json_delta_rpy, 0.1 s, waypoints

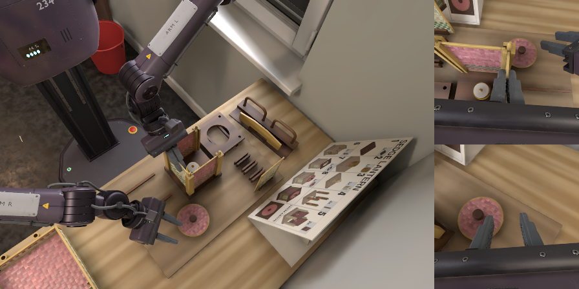R 622 -8 85, 56 43 -70, 61 -79 0, 39. L 500 105 160, 67 0 -74, 0 -100 0, 3. Base. Camera 786 -75 943, -31 34 -89, 64 76 7

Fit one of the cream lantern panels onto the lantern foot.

{"right": {"position": {"x": 0.5, "y": 0.3, "z": -0.2}}, "left": {"position": {"x": 0.0, "y": 0.1, "z": -0.1}, "rotation": {"roll": 0.4, "pitch": -0.2, "yaw": 0.0}, "grip": 0.16}, "base": {"forward": -0.5, "left": -0.5, "turn_left": 0.0}}
